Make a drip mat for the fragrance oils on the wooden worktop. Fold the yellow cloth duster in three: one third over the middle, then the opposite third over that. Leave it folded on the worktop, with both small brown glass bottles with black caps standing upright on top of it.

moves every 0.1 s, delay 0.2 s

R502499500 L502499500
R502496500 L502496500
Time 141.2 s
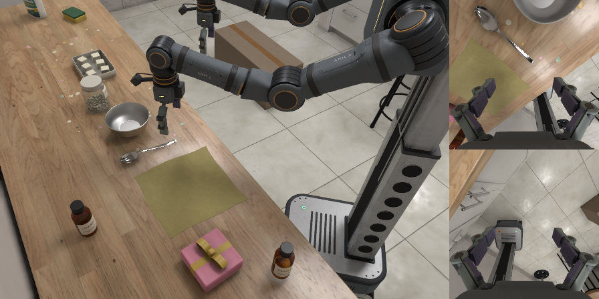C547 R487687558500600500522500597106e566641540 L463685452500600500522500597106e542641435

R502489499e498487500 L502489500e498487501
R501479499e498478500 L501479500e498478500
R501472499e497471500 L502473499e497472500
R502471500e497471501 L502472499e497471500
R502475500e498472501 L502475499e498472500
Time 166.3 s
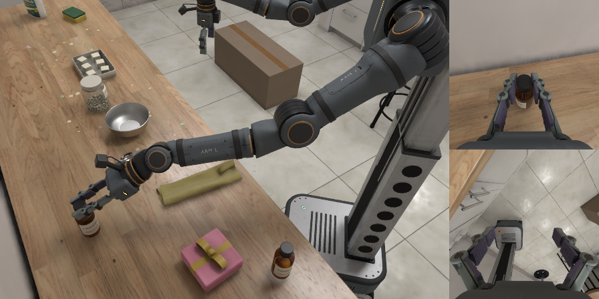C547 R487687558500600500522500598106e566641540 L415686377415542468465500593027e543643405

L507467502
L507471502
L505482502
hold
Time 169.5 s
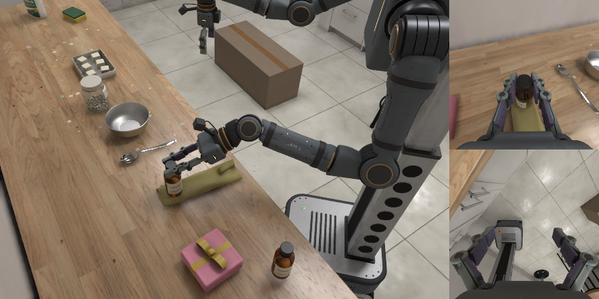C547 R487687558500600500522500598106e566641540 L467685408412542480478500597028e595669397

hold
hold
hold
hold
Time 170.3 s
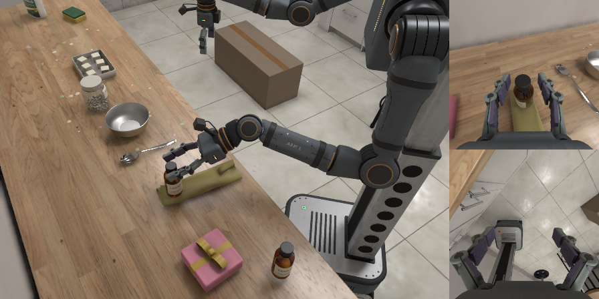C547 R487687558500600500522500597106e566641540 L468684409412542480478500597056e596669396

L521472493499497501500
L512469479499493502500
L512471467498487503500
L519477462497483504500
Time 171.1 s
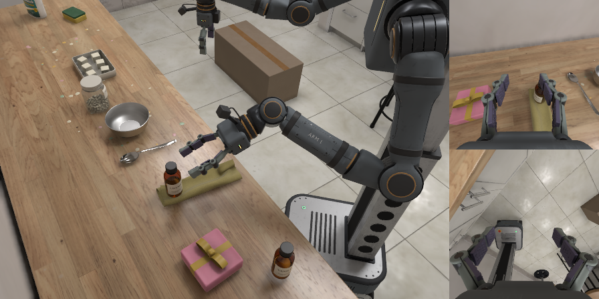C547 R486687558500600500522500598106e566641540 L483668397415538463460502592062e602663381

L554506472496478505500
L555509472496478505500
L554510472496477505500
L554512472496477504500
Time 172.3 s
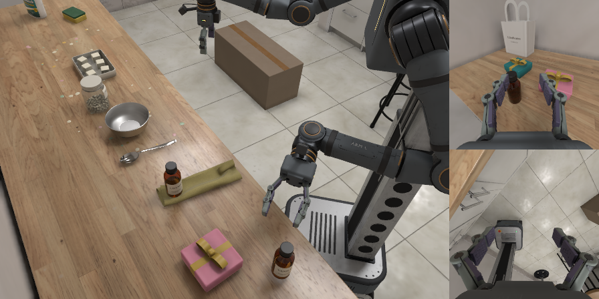C547 R487687558500600500522500598106e566641540 L536678366462519410408500539062e630657382

hold
hold
hold
L497505488500500500496
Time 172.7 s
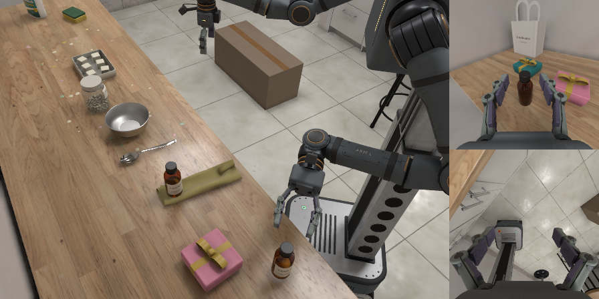C547 R487687558500600500522500597106e566641540 L540680362466517408406500535062e630653377

L492510476500500501490
L490511471
L491510474500500500487
L495507483
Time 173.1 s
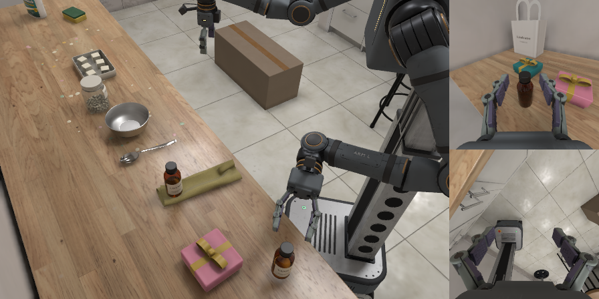C547 R487687558500600500522500597106e566641540 L539682358466517407406500535059e627650372

L497503490
L500500496
hold
hold
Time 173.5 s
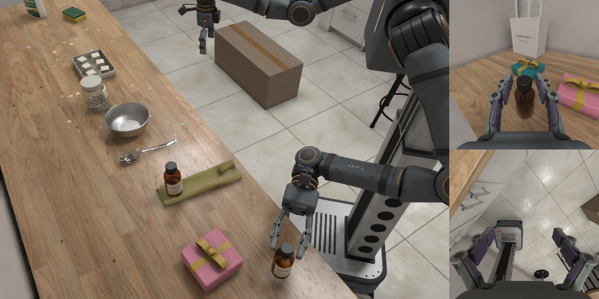C547 R487687558500600500522500598106e566641540 L536685351466517407406500535046e621645365

L501499500500500500472
hold
hold
hold
hold
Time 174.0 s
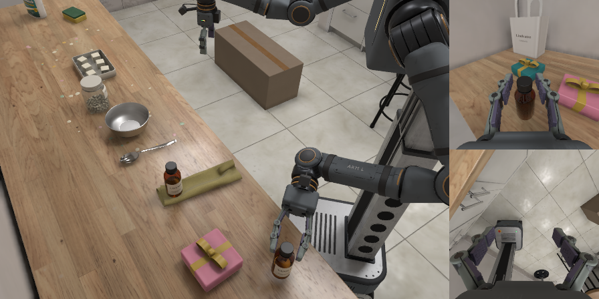C547 R487687558500600500522500597106e566641540 L536685350466517407406500535046e621645365

hold
hold
hold
L501498501
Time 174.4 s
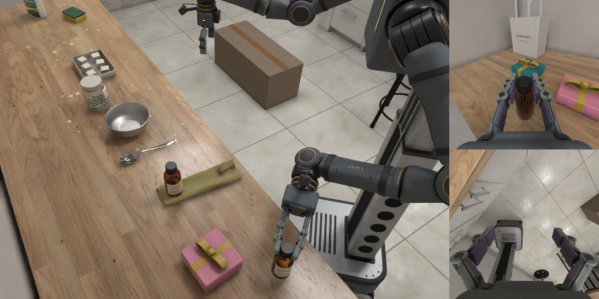C547 R487687558500600500522500597106e566641540 L536685350466517407406500535028e621645365

L501493501
L502486502
L503475504
L503469505
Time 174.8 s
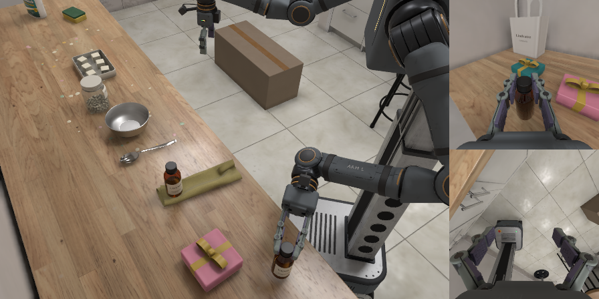C547 R487687558500600500522500598106e566641540 L536685350466517408406500535027e620644364

L502474504
hold
hold
hold
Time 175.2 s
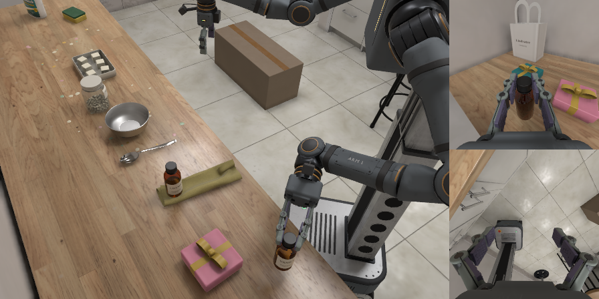C547 R487687558500600500522500598106e566641540 L536676352465517408406500535027e612633355

hold
hold
L498495504500504500500
L494493509500508500500
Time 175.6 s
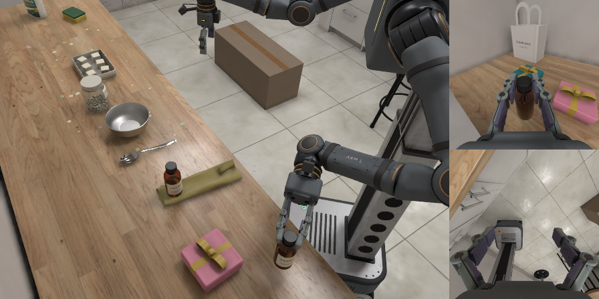C547 R487687558500600500522500598106e566641540 L536675352466517407406500534027e611632355

L488491516500513500500
L484492521500517500500
L480492527500520500500
L476493532500521500500
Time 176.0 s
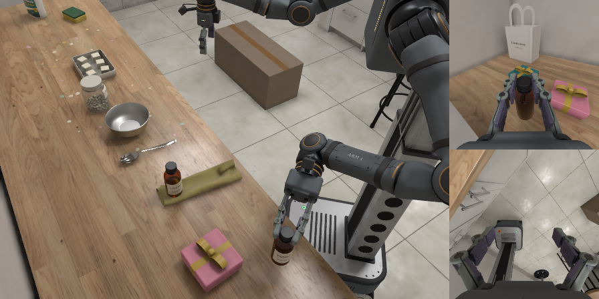C547 R487687558500600500522500597106e566641540 L534674354458517411409500542027e609629353

L473494536500521500500
L470495539500521501500
L468496543500522501500
L466496545500522501500
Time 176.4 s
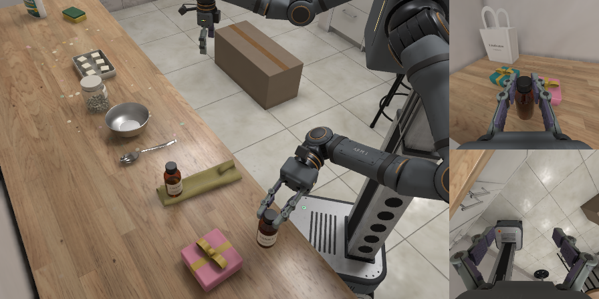C547 R487687558500600500522500597106e566641540 L525672365438518423422501563027e611630353

L465497547500522500500
L464498548500522500500
L464499548500522500500
L465500548500522500500
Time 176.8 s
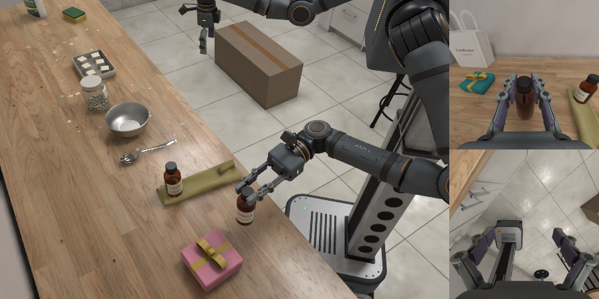C547 R487687558500600500522500597106e566641540 L513671380421517441440500580027e621644364

L466500546500523500500
L468501544501523500500
L471502541501522500500
L473504537501522500500
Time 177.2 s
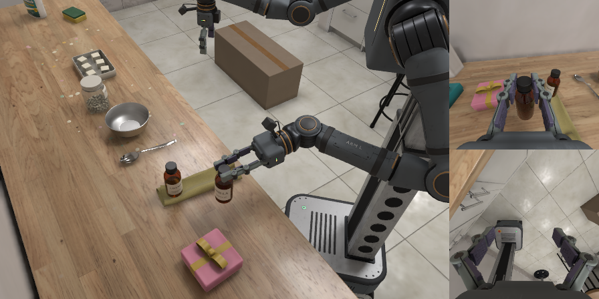C547 R487687558500600500522500598106e566641540 L500671396409517463463501593027e623656377

L477505533500522500500
L480506528500522500500
L485508522500519500500
L490511517500515500500
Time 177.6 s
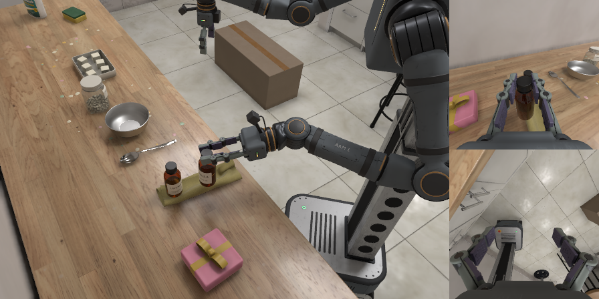C547 R487687558500600500522500598106e566641540 L490673410402517488488500599027e618659380

L495516510500509500500
L499520505
L501519502
L502516500
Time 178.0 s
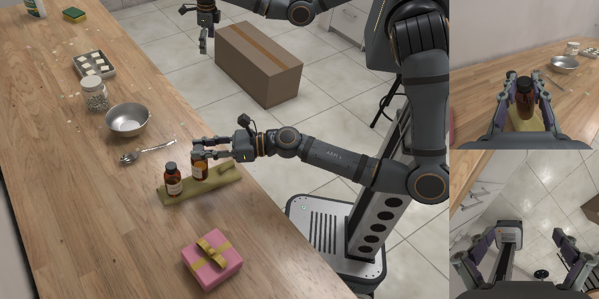C547 R487687558500600500522500598106e566641540 L485677416402517507507500600027e615659378

L502510500
L501507499
L501503500
L501501500500501500528
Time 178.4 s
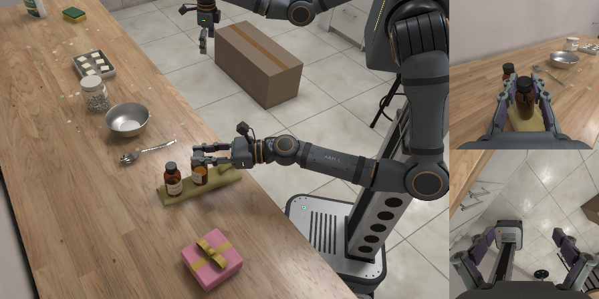C547 R487687558500600500522500598106e566641540 L485683417402517508508500600027e616662382

hold
L502500500500500500500
hold
hold
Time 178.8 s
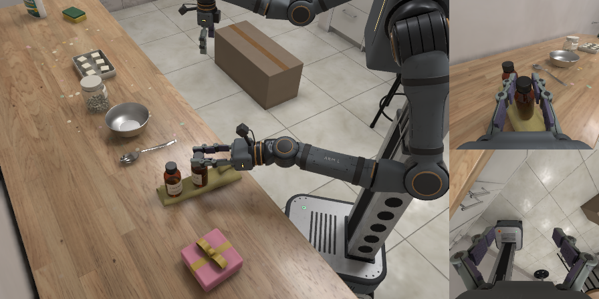C547 R487687558500600500522500598106e566641540 L485684417402517509509500600035e616662383

L501498500
hold
hold
hold
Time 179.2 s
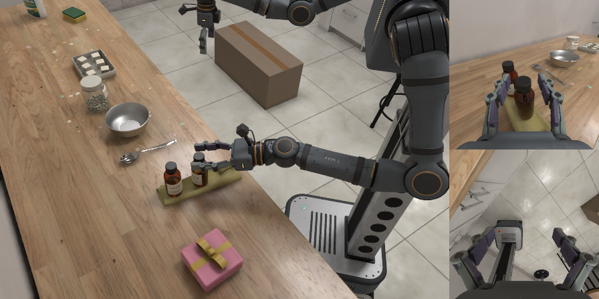C547 R487687558500600500522500597106e566641540 L485685417402517508509500600056e616662383

L512495499500500500506
L524490498
L536485497
L541481496
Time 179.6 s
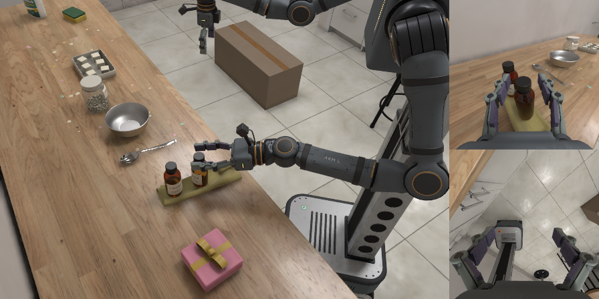C547 R487687558500600500522500597106e566641540 L485684417402517508509500600056e616661382

L541476496
L538471497
L530472498
L523477499
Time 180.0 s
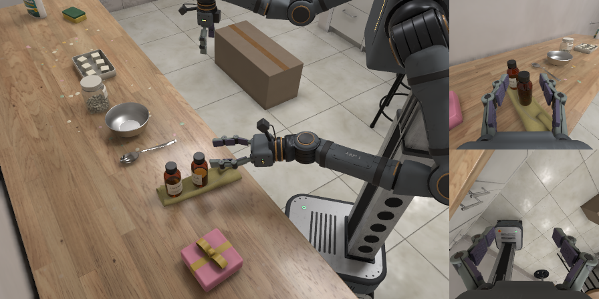C547 R487687558500600500522500597106e566641540 L499678415402518509509500600062e622649369

L514486499
L507492500
hold
hold
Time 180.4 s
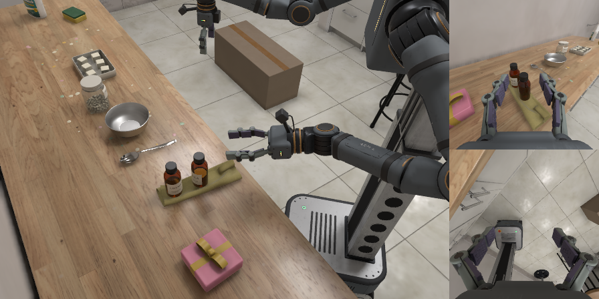C547 R487687558500600500522500597106e565641540 L507671415402518509509500600062e611627352

hold
hold
hold
hold
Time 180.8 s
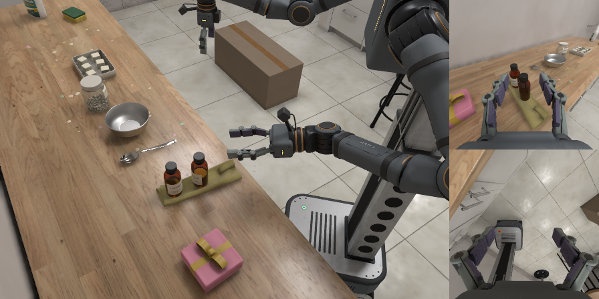C547 R487687558500600500522500597106e566641540 L508670415402518509509500600062e610627352

hold
hold
hold
hold
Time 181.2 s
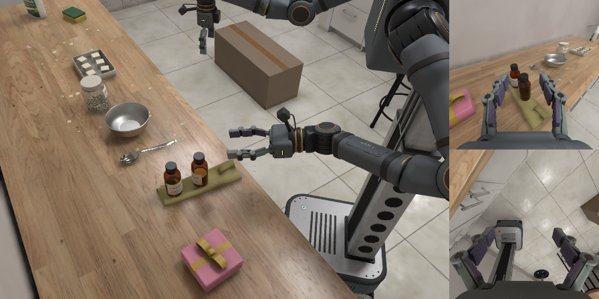C547 R487687558500600500522500598106e566641540 L508670415402518509509500600062e610627352

hold
hold
hold
hold
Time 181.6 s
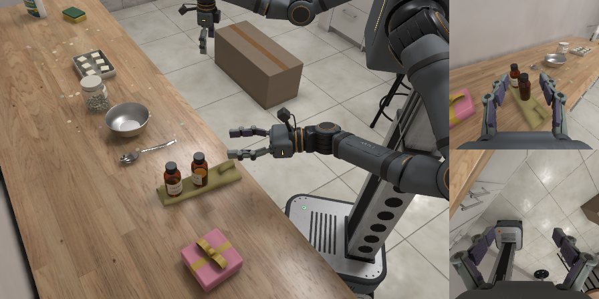C547 R487687558500600500522500598106e566641540 L508670415402518509509500600062e610627352

hold
hold
hold
hold
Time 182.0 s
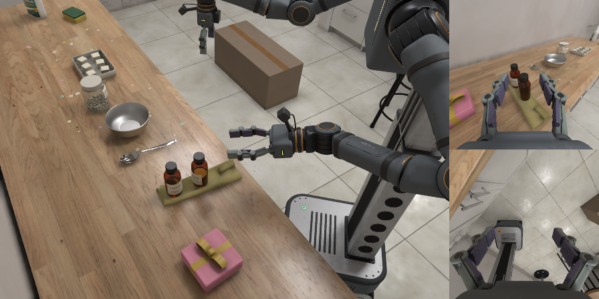C547 R487687558500600500522500598106e566641540 L508670415402518509509500600062e610627352

done
